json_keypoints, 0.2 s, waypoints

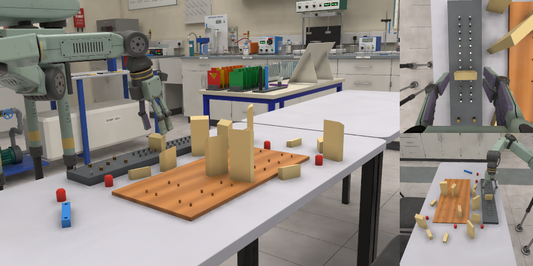R 616 117 846, 1 26 -97, 100 -3 0, 70. Base. Camera 1468 -701 1081, -63 75 -22, 77 64 -4
{"arm": {"points": [614.3, 85.8, 962.1, 571.0, 118.3, 845.9, 660.9, 115.2, 846.4]}, "base": [0.0, 0.0, 0.000]}

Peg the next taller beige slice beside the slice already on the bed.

{"arm": {"points": [625.7, 80.6, 976.1, 585.7, 116.1, 859.1, 676.4, 99.3, 859.4]}}
